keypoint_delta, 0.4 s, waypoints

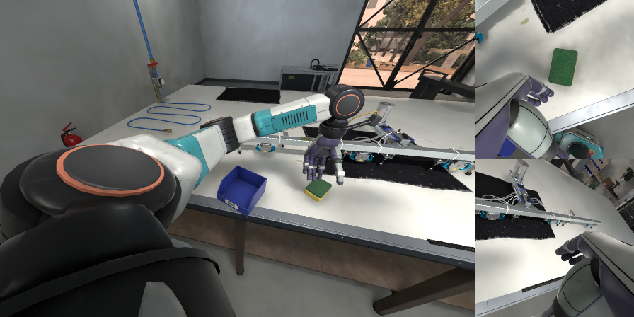R 481 154 221, 0 100 0, 85 0 53, 93, tips 15 -10 122, 21 103 119, 4 105 123, -13 105 119, -28 101 98. L 268 344 336, 2 74 -67, 2 -67 -74, 93, tips 15 10 122, 21 -103 119, 4 -105 123, -13 -106 119, -28 -102 98. Camera 500, 0 62 78, 100 0 0

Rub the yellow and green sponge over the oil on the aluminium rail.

R500500500 L527514485522545525473509545
